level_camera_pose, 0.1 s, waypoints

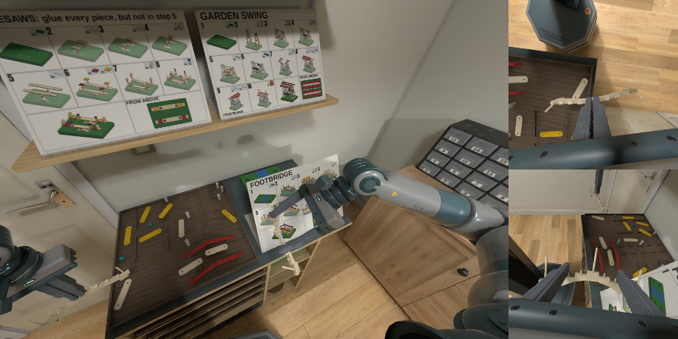R 69 475 265, -70 71 -13, -18 0 98, 99. L -478 576 140, 0 100 0, -76 0 -65, 3. Base. Head -10 42. Camera 737, 0 67 74, 100 0 0
R517619316430571487482500598099 L380644285500600500424500435003 B500500500 E500500

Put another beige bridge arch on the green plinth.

R517619316431571487482500598094 L380644285501600500424500435000 B526444463 E498500
